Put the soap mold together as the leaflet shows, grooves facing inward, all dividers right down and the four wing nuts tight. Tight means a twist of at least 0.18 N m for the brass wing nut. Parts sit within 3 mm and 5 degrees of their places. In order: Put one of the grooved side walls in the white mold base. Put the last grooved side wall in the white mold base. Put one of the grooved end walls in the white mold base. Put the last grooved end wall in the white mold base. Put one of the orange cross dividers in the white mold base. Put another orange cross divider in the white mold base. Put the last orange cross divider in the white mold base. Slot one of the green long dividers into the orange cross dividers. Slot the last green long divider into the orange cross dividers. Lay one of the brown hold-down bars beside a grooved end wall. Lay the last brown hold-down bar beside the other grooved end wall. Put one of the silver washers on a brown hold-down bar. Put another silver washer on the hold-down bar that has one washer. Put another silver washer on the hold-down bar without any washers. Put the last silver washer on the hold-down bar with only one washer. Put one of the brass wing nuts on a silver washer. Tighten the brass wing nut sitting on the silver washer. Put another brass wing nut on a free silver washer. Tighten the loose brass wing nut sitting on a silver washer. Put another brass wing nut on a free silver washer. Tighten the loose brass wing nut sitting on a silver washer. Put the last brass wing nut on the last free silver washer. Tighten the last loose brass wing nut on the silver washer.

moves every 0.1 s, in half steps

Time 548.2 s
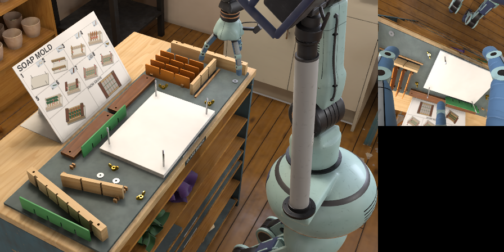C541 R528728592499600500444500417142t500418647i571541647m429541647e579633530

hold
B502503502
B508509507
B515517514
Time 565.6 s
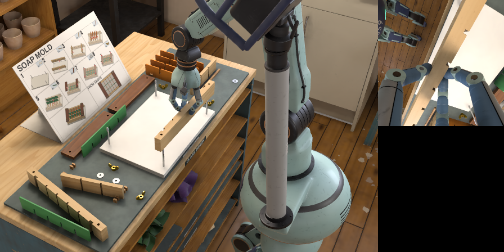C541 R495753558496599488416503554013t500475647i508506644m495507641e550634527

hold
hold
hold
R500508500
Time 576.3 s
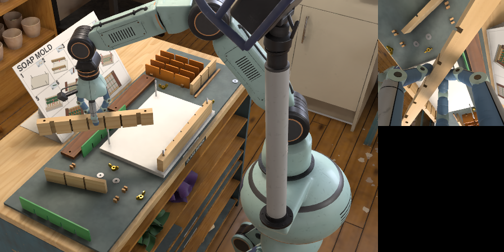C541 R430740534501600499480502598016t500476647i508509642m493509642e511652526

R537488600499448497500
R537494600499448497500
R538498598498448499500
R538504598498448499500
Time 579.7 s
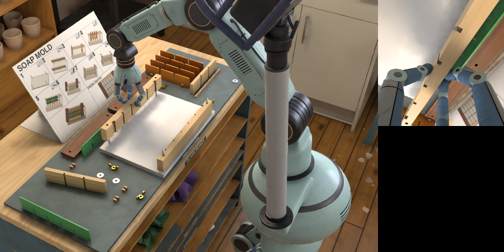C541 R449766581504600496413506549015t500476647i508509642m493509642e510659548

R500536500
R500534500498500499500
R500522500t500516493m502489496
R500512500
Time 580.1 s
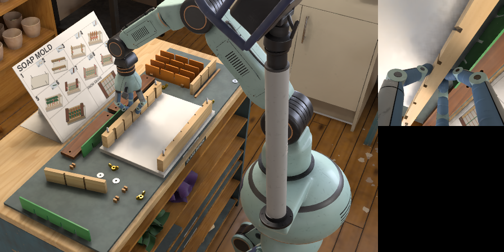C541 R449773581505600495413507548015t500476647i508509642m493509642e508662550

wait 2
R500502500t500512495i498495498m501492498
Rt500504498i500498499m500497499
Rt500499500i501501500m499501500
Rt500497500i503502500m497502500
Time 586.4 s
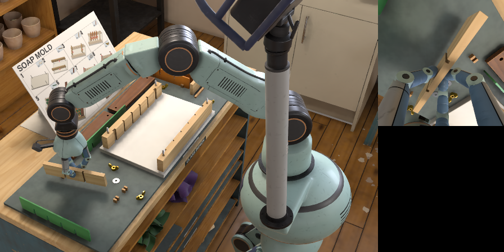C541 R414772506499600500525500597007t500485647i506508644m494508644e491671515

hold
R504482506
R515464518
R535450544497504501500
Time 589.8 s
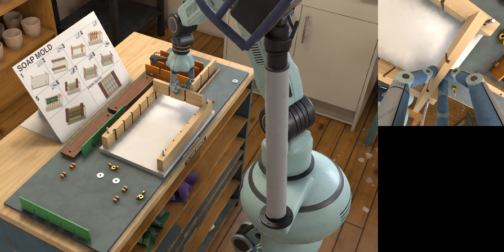C541 R489763597494600493547509588007t500485647i506508644m494508644e533645550

hold
hold
hold
R500510500
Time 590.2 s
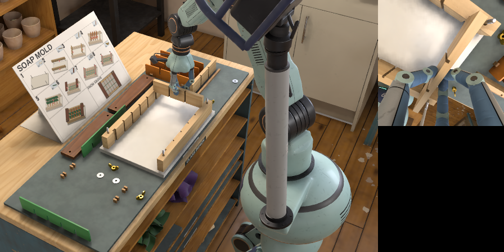C541 R489763597494600493547509588007t500485647i506508644m494508644e533645550

R500520500
R500530500
R500534500
R500532500
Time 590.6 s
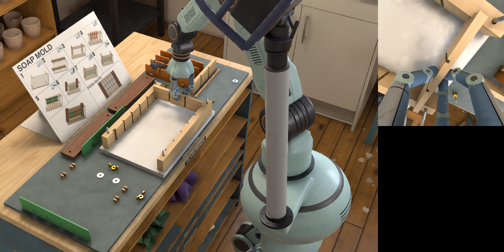C541 R489770597494600493547509588007t500485647i506508644m494508644e531647553

R500528500
R500522500
R500512500
hold
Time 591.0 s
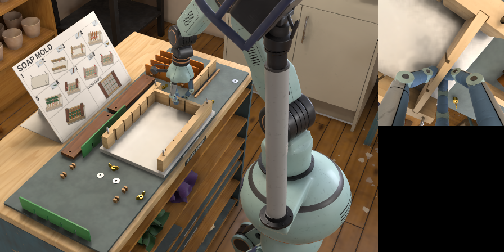C541 R489774597494600493547509588007t500485647i506508644m494508644e529649555

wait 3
R500502500t500513493i493492494m507492494
Rt500505496i501497498m499497498
Rt500495499i510502502m489502502
Rt500492500i514504503m486504503
Rt500491500i515504503m486504503
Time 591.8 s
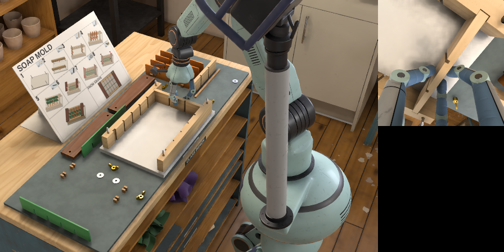C541 R489774597494600493547509588019t500481646i513510645m486510645e529649555

Rt500495500i510503502m491503502
Ri503501501m497501501
hold
R500490500i498499500m501499500
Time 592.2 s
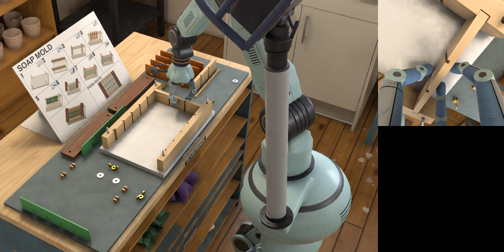C541 R489774597494600493547509588033t500476646i522512647m479512647e529649555

R500472500
R502458505501506498500
R505450515501514498500
R516456533499532496500
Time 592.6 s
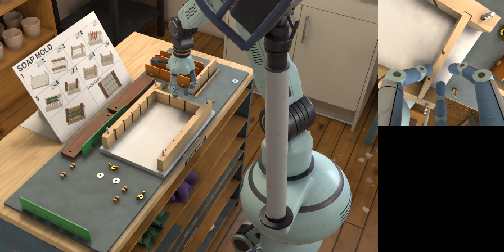C541 R490765599495600494554508584031t500476646i520511647m479512647e532646552

R528466559500560494500
R539478577500578494500
R542488585501586492500
R543496587503590492500
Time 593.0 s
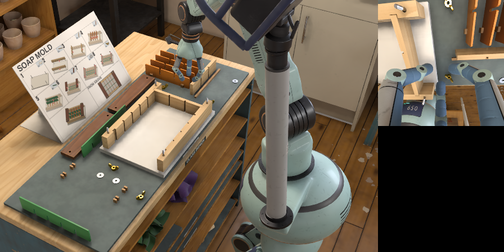C541 R498761616497600496592505539031t500476646i520511647m479512647e535647557

R543502587505590493500
R542508585505588493500
R542518585504586495500
R537526575505576498500
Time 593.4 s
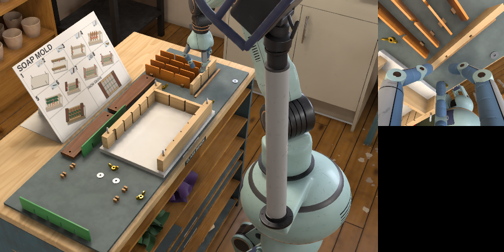C541 R508763635499600499597501474031t500476646i520511647m479512647e536653567

R528530554505556498500
R517526531503534497500
R506520513503516499500
R501510504
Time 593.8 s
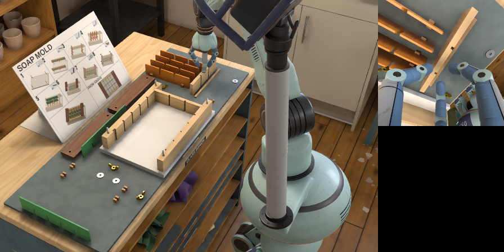C541 R511768641500600501588501453031t500476646i520511647m479512647e537657573

R500504500
hold
hold
R500514500
R500528500
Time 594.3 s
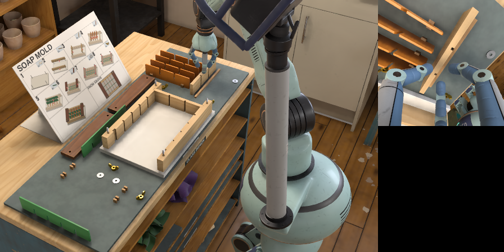C541 R511769641500600501588501453031t500476646i520511647m479512647e536658574

R498534499
R498536499
R501530498
R501522498
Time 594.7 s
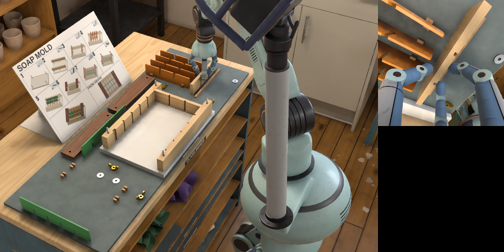C541 R511777641500600501588501453031t500476646i520511647m479512647e535661576

hold
R500504500
hold
hold
Rt500505500i494497500m506497500
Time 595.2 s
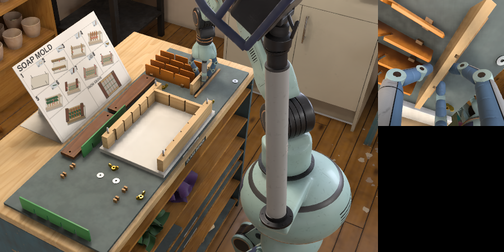C541 R511778641500600501588501453031t500476646i520511647m479512647e535662577

Rt500511500i489494500m511494500
Rt500511501
Rt500505500i494497499m506497499
Rt500503498i496497497m503497497
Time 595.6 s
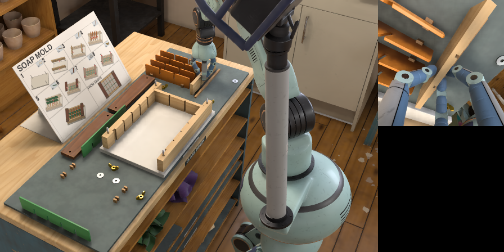C541 R511778641500600501588501453014t500483648i511508647m488508647e535662577

Rt500508495i492493494m508493494
Rt500513493i488490492m513490492
Rt500514492i488490492m512490492
Rt500515492i492491494m508491494
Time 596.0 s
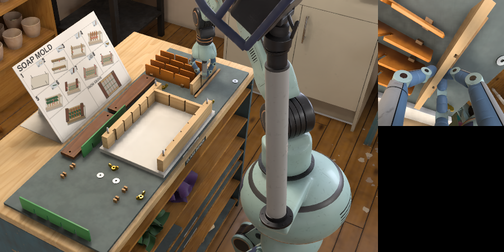C541 R511778641500600501588501453007t500483646i506506644m493506644e535662577

Rt500513493i489491492m510492492
Rm510492493
hold
hold
R500492500
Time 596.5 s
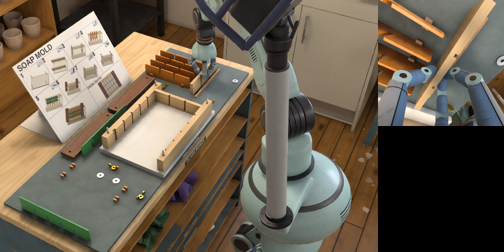C541 R511778641500600501588501453007t500483646i506506644m494506644e535662577

R500482500
R500472500
R500466500
R500476500
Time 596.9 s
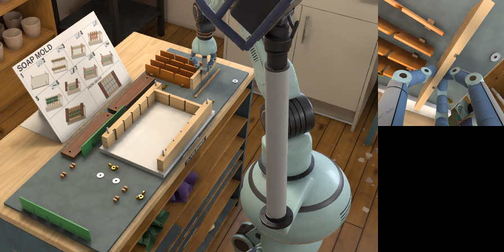C541 R511773641500600501588501453007t500483646i506506644m494506644e536659575

hold
hold
R498484495500498500500
R491468482500492500500
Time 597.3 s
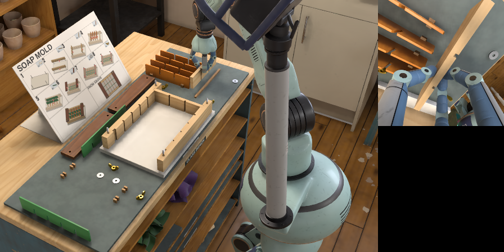C541 R511771640500600501589501454007t500483646i506506644m494506644e536658574

R478454454500480500500
R465450426498468499500
R456452408497460501500
R452460401497456503500
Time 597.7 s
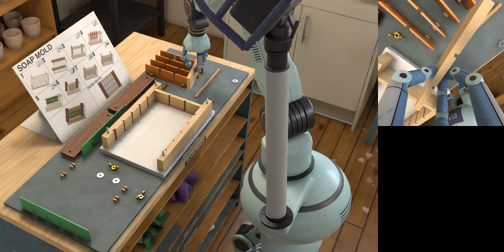C541 R504761626499600501597501474007t500483646i506506644m494506644e536650562

R451468394497452503500
R449472391497452501500
R449476393499452502500
R449480393499452504500
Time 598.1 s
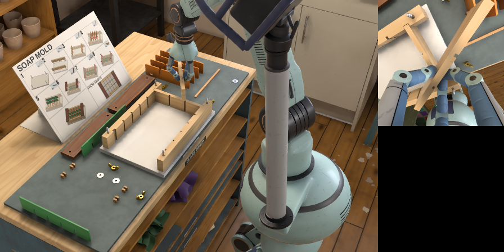C541 R491754600498600500599502515007t500483646i506506644m494506644e537642547

R447484390497452503500
R447488390497452503500
R448490388497450503500
R447492390499450504500
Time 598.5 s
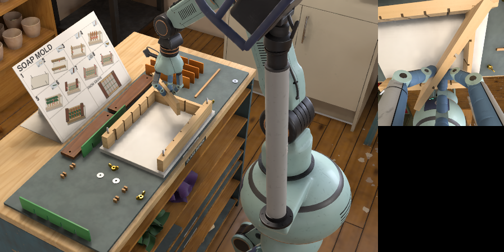C541 R481752579496600498589504545007t500483646i506506644m494506644e539639537

R447498390499452504500
R447502390499452504500
R447510390499452504500
R450516395499454504500
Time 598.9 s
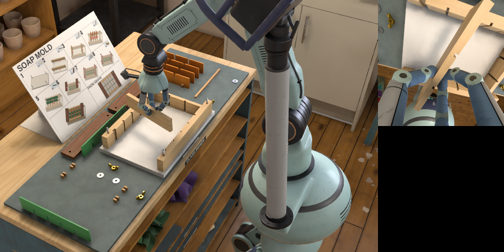C541 R468753552495600498564505577006t500483646i506506644m494506644e537638531

R458524413497462503500
R469530436497472503500
R481528464499484504500
R491524482499492502500
